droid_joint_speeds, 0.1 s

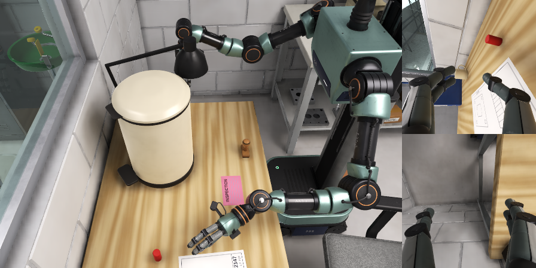R joints 58 0 58 0 -116 -90, 657 -237 103, 0 0 -100, 0 100 0, 126, tips 0 -75 146, 12 74 147, -12 74 147. L joints 3 45 90 -21 -34 78, 626 606 99, 83 52 -19, -7 -24 -97, 50, tips 0 34 145, 12 -33 147, -12 -33 147. Torso joints 587. Camera 605 971 985, 0 -68 -73, -100 3 -2

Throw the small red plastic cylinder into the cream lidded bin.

[0.00, 0.00, 0.00, 0.00, 0.00, 0.00, 0.00, 0.000, 0.000, 0.000, 0.000, 0.000, 0.000, 0.000, 0.000, 0.000, 0.20, -0.10, 0.09, 0.49, -0.48, 0.07, 0.60, 0.000, 0.000, 0.000, 0.000, 0.000, 0.000, 0.000, 0.000, 0.000, 0.000]
